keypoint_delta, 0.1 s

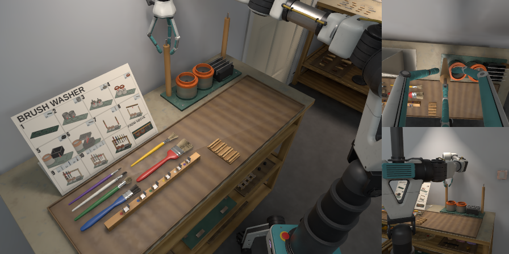R -88 602 1019, 1 100 0, 95 -1 32, 38, tips 0 -25 199, 22 13 200, -22 13 200. Base. Camera 851, 1 72 70, 100 -2 0

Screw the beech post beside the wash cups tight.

R500500499501500499500500502t500500500i501500500m501500500 B500500500
